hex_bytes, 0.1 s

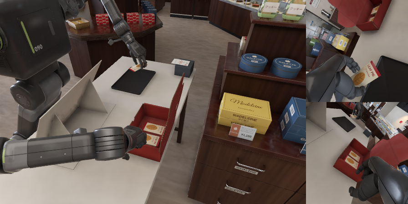R -74 528 404, 3 99 10, 31 -10 94, 25, tips 15 19 124, 15 74 125, 6 44 75, -10 40 66, -22 39 60. L -78 525 1018, 17 97 16, -68 -1 74, 45, tips 15 -16 125, 23 -75 125, 7 -76 125, -10 -42 56, -22 -42 51. Base. Camera 1470, 0 62 78, 100 -1 0

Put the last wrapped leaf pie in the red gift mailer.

800800800800800800BC38008008008008008008008008008008008008008008008576EB79D82780A8B2AF5800800800800800800800800800800800800800800800800800800
